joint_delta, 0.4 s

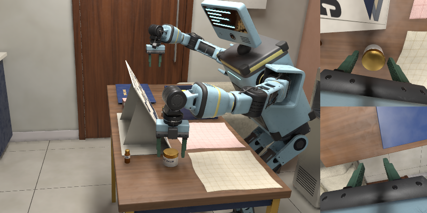R joints 143 61 -93 90 -80 105 -60, 525 -407 137, 0 0 -100, 100 -1 0, 48. L joints 126 49 -84 46 -95 98 -103, 620 533 41, 0 0 -100, -99 17 0, 74. Torso joints 321. Base. Camera 859 1498 589, -18 -92 -35, -98 18 4

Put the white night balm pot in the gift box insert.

L499501500502500499501460 B500500500
